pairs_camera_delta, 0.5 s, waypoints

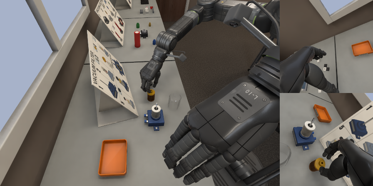R 56 -26 724, 3 67 74, -71 53 -46, 29, tips 15 26 124, 24 69 125, 6 70 125, -10 40 65, -21 39 59. L 103 87 264, 3 67 74, 91 -33 26, 96, tips 15 12 123, 21 -106 124, 4 -106 125, -13 -107 122, -28 -104 102. Camera 1457, -3 -67 -74

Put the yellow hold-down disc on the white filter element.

R: position x=+1 y=+10 z=+10 rotation rx=+0.0 ry=-0.1 rz=+0.1 grip=+1 thumb thumb_x=+0 thumb_y=-2 thumb_z=+1 index index_x=+0 index_y=+0 index_z=+1 middle middle_x=+0 middle_y=+0 middle_z=+1 ring ring_x=+0 ring_y=+0 ring_z=+1 little little_x=+0 little_y=+0 little_z=+1 | L: position x=+0 y=+0 z=+0
